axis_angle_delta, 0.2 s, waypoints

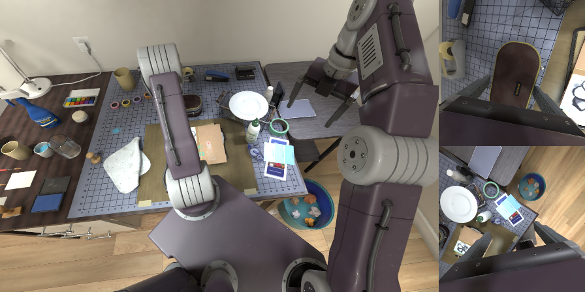R 436 54 329, 0 0 -100, 0 -100 0, 110. L 378 601 73, 24 24 -94, -67 -66 -34, 110. Camera -6 45 727, 40 32 -86, 62 -78 0

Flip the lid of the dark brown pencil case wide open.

right position: 0.0 0.0 0.0; rotation: 0.54 -0.82 -0.16 0.1
left position: 0.2 0.1 1.7
